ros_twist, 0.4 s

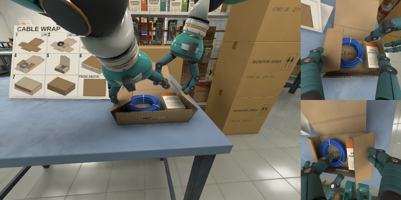R 486 -253 941, 18 23 -96, -36 -89 -28, 85, tips 0 -52 145, 12 51 147, -12 51 146. L 471 -136 945, 60 -40 -69, -36 -91 21, 126, tips 0 75 146, 12 -74 146, -12 -72 147. Base. Head -25 27. Camera 190 -38 1068, 81 -38 -45, -42 -91 0

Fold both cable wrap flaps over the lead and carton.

right_twist: {linear: {x: 0.016, y: 0.045, z: -0.004}, angular: {x: -0.09, y: 0.03, z: 0.05}}
right_gripper: {position: 0.082}
right_thumb: {thumb_x: 0.000, thumb_y: 0.000, thumb_z: 0.000}
right_index: {index_x: 0.000, index_y: 0.000, index_z: 0.000}
right_middle: {middle_x: 0.000, middle_y: 0.000, middle_z: 0.000}
left_twist: {linear: {x: -0.025, y: -0.032, z: -0.011}, angular: {x: 0.08, y: -0.26, z: 0.10}}
left_gripper: {position: 0.126}
left_thumb: {thumb_x: 0.000, thumb_y: 0.000, thumb_z: 0.000}
left_index: {index_x: 0.000, index_y: 0.000, index_z: 0.000}
left_middle: {middle_x: 0.000, middle_y: -0.003, middle_z: 0.001}
cmd_vel: {linear: {x: 0.000, y: 0.000}, angular: {z: 0.000}}
head: {pan: 0.00, tilt: 0.00}
